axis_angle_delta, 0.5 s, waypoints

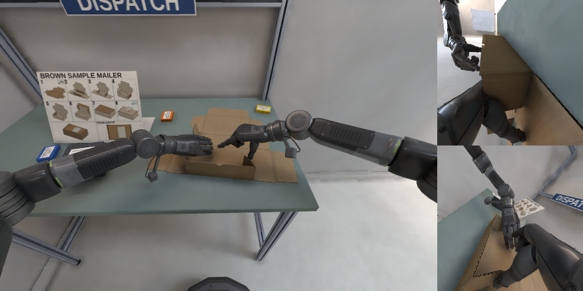R 504 -62 72, 9 41 -91, 20 88 42, 70, tips 16 -12 123, 16 103 125, 6 43 75, -10 40 66, -21 38 60. L 572 84 15, 71 -13 -70, 15 99 -4, 96, tips 15 9 123, 22 -107 124, 4 -106 125, -13 -107 122, -28 -104 102. Base. Head -1 42. Camera 94 -1 507, 71 -1 -70, -1 -100 0

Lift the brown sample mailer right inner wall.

right position: 0.4 -2.6 0.3; rotation: 0.01 -0.03 -1.00 2.7; gripper: 7.0; thumb: 0.0 0.0 0.0; index: 0.0 0.3 -0.1; middle: 0.0 0.0 0.0; ring: 0.0 0.0 0.0; little: 0.0 0.0 0.0
left position: -0.2 0.1 -1.2; rotation: 0.82 -0.42 0.38 0.7; thumb: 0.7 0.0 0.0; index: 0.2 0.3 0.1; middle: 0.0 0.0 0.0; ring: 0.0 0.0 0.0; little: 0.0 0.0 0.1
base: 0.0 0.0 0.0
head: -0.1 0.0
